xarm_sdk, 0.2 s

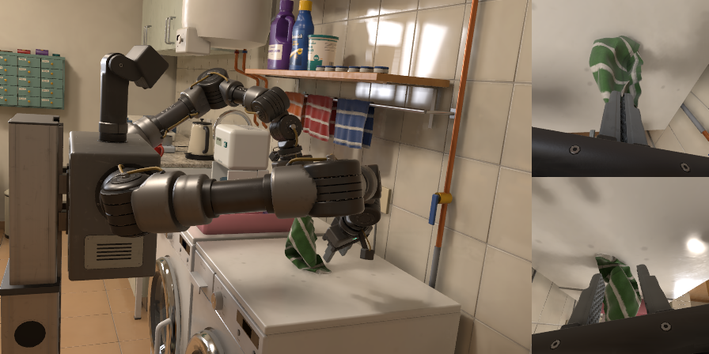R 595 -124 956, 7 63 -77, -95 -20 -25, 40. L 574 73 1050, 24 -17 -96, 97 2 24, 3. Base. Camera -50 -1242 1375, 36 92 -18, 93 -35 8
right.set_servo_cartesian([595.5, -123.6, 956.2, -162.3, 35.6, -67.7])
right.set_gripper_position(311)
left.set_servo_cartesian([574.4, 73.5, 1050.3, 166.1, 10.0, 88.9])
left.set_gripper_position(23)
base.move(0.0, 0.0, 0.0)

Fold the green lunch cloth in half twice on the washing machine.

right.set_servo_cartesian([596.5, -112.7, 959.5, -161.1, 31.0, -62.6])
left.set_servo_cartesian([559.0, 68.6, 1035.1, 166.2, 10.0, 88.8])
left.set_gripper_position(46)
